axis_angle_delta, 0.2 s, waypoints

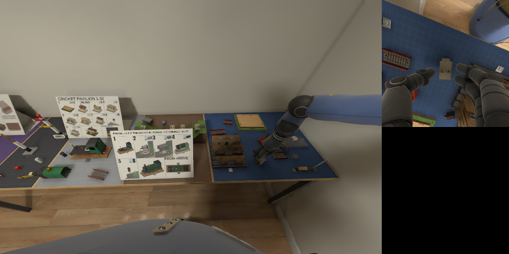R 595 -329 82, 0 0 -100, -49 87 0, 46, tips 0 -35 176, 15 33 178, -15 33 178. Base. Camera 134 9 750, 66 14 -73, 20 -98 -1

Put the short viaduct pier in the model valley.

position: 0.0 -0.2 -2.8; rotation: -0.26 -0.97 -0.02 0.4; gripper: 3.1; thumb: 0.0 0.9 -0.1; index: 0.0 -0.8 0.0; middle: 0.0 -0.8 -0.1
base: 0.0 0.0 0.0
